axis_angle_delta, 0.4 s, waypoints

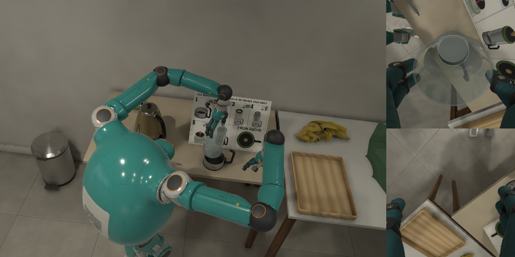R 341 -382 336, 0 0 -100, 0 100 0, 126, tips 0 -75 146, 12 74 147, -12 74 147. L 468 -32 254, -3 2 -100, 100 9 -3, 94, tips 0 59 146, 12 -53 146, -12 -52 147. Base. Camera -496 -711 1469, 52 45 -72, 71 -70 7

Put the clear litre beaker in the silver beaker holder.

right position: 0.0 0.0 0.0
left position: 0.4 -2.0 -0.8; rotation: -0.53 -0.85 0.01 0.4; gripper: 7.9; thumb: 0.0 -2.2 0.1; index: 0.0 1.8 0.0; middle: 0.0 1.7 0.0
base: 0.0 0.0 0.0
